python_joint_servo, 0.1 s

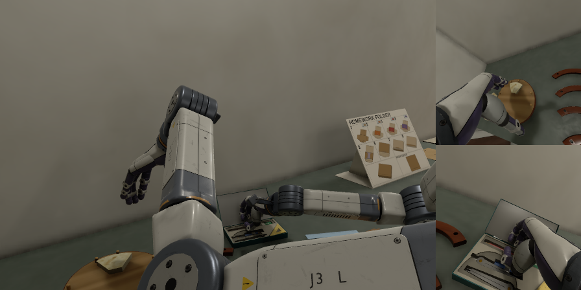R joints 14 33 -22 93 -12 -57 80, 631 -358 783, 44 1 -90, 69 -65 33, 4, tips 18 34 106, 19 61 108, 7 44 70, -10 41 62, -22 40 56. L joints 67 8 -52 84 28 -97 50, 649 6 1016, 0 0 -100, -100 0 0, 96, tips 15 12 123, 21 -106 124, 4 -106 125, -13 -107 122, -28 -104 102. Torso joints 689. Base. Camera 232 476 1296, 48 -84 -26, -87 -49 -4
right.servo_j([0.251, 0.574, -0.389, 1.618, -0.217, -0.990, 1.404])
right.gripper.move(0.004)
right.move_thumb(0.018, 0.034, 0.106)
right.move_index(0.019, 0.061, 0.108)
right.move_middle(0.007, 0.044, 0.070)
right.move_ring(-0.010, 0.041, 0.062)
right.move_little(-0.022, 0.040, 0.056)
left.servo_j([1.164, 0.145, -0.903, 1.467, 0.489, -1.689, 0.869])
left.gripper.move(0.096)
left.move_thumb(0.015, 0.012, 0.123)
left.move_index(0.021, -0.106, 0.124)
left.move_middle(0.004, -0.106, 0.125)
left.move_ring(-0.013, -0.107, 0.122)
left.move_little(-0.028, -0.104, 0.102)
torso.move(0.689)
base.move(0.000, 0.000, 0.000)

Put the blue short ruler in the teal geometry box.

right.servo_j([0.258, 0.577, -0.383, 1.641, -0.206, -1.022, 1.392])
right.gripper.move(0.002)
right.move_thumb(0.018, 0.035, 0.106)
right.move_middle(0.007, 0.044, 0.073)
right.move_ring(-0.010, 0.041, 0.064)
right.move_little(-0.022, 0.040, 0.058)
